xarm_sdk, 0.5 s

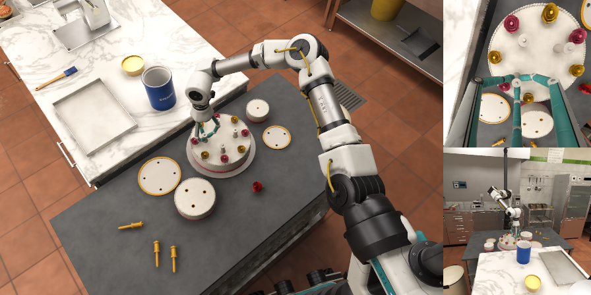R 289 -713 115, 0 0 -100, -30 95 0, 11, tips 0 -13 199, 9 5 198, -11 6 199. Base. Camera 398 22 1258, -12 -50 -86, -96 28 -3
arm.set_servo_cartesian([289.4, -712.6, 115.1, -179.8, 0.0, -162.6])
arm.set_gripper_position(55)
arm.move_thumb(0.0, -12.7, 198.7)
arm.move_index(9.5, 5.0, 198.0)
arm.move_middle(-11.1, 6.5, 199.0)
base.move(0.0, 0.0, 0.0)

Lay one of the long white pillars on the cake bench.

arm.set_servo_cartesian([287.8, -710.7, 181.7, -179.8, 0.0, -162.6])
arm.set_gripper_position(0)
arm.move_thumb(0.0, -2.8, 195.2)
arm.move_index(-1.5, -1.0, 193.6)
arm.move_middle(3.2, -2.6, 193.1)
base.move(0.2, 0.0, 0.0)
